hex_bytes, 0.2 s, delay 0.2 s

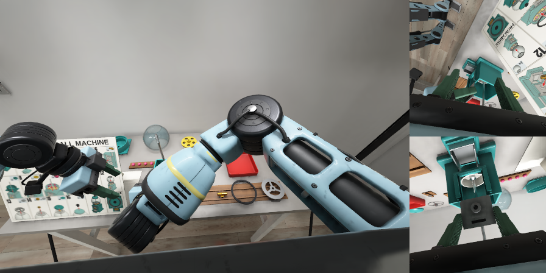R -148 427 256, -6 56 83, -100 0 -7, 59. L -275 384 213, 31 94 13, -38 0 92, 69. Base. Camera 578, 0 67 74, 100 0 0

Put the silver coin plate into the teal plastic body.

81580180B8008008009828008008008008008005EE800800800
